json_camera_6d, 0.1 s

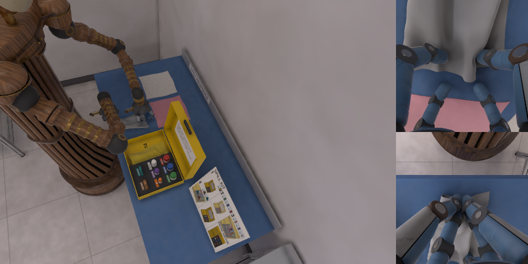R -624 -75 1723, -13 49 86, 36 -78 50, 5, tips 0 -10 183, 9 2 183, 2 14 181, -10 0 184. L -416 -122 1810, -6 46 88, -97 -24 6, 67, tips 0 44 178, 44 0 178, 0 -43 178, -43 0 177. Base. Camera 2392, 11 -49 -86
{"right": {"position": [-0.624, -0.075, 1.723], "rotation": [-0.924, -0.375, 0.078, 0.361, -0.784, 0.505], "gripper": 0.005, "thumb": [0.000, -0.010, 0.183], "index": [0.009, 0.002, 0.183], "middle": [0.002, 0.014, 0.181], "ring": [-0.010, 0.000, 0.184]}, "left": {"position": [-0.416, -0.122, 1.810], "rotation": [-0.241, 0.853, -0.462, -0.968, -0.243, 0.056], "gripper": 0.067, "thumb": [0.000, 0.044, 0.178], "index": [0.044, 0.000, 0.178], "middle": [0.000, -0.043, 0.178], "ring": [-0.043, 0.000, 0.177]}, "base": [0.000, 0.000, 0.000]}

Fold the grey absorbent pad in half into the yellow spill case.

{"right": {"position": [-0.624, -0.074, 1.723], "rotation": [-0.924, -0.375, 0.078, 0.360, -0.784, 0.505], "gripper": 0.000, "thumb": [0.000, 0.004, 0.175], "index": [-0.007, 0.000, 0.175], "middle": [0.000, 0.001, 0.173], "ring": [0.008, 0.000, 0.175]}, "left": {"position": [-0.417, -0.121, 1.809], "rotation": [-0.241, 0.853, -0.462, -0.968, -0.243, 0.056], "gripper": 0.065, "thumb": [0.000, 0.043, 0.178], "index": [0.042, 0.000, 0.178], "middle": [0.000, -0.041, 0.177], "ring": [-0.041, 0.000, 0.177]}, "base": [0.000, 0.000, 0.000]}
